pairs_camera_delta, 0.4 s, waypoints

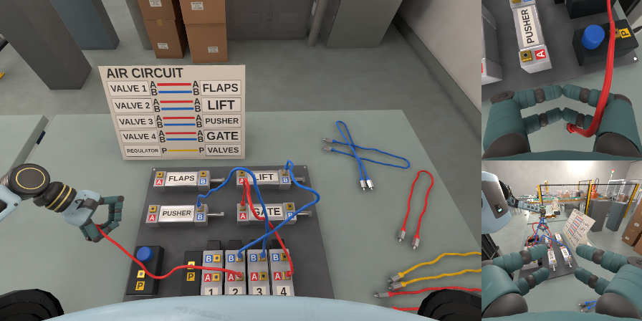R 433 -41 341, -96 -10 28, 24 -81 53, 33, tips 19 -25 110, 19 25 109, -19 25 109, -19 -25 109. L -323 169 600, 55 56 62, -24 82 -53, 0, tips 19 8 108, 19 -7 106, -19 -6 107, -19 7 107. Base. Head 0 57. Camera 1480, 0 -54 -84

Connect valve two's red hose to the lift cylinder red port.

R: position x=+0 y=+0 z=+0 grip=-1 thumb thumb_x=+0 thumb_y=+0 thumb_z=+0 index index_x=+0 index_y=+1 index_z=+0 middle middle_x=+0 middle_y=+0 middle_z=+0 ring ring_x=+0 ring_y=-1 ring_z=+1 | L: position x=-12 y=+30 z=+18 rotation rx=+3.8 ry=-13.7 rz=+8.8 grip=+38 thumb thumb_x=+0 thumb_y=+20 thumb_z=+4 index index_x=+0 index_y=-20 index_z=+6 middle middle_x=+0 middle_y=-20 middle_z=+5 ring ring_x=+0 ring_y=+19 ring_z=+5 | base forward=+0 left=+0 turn_left=+0.0 | head pan=-0.1 tilt=-0.1
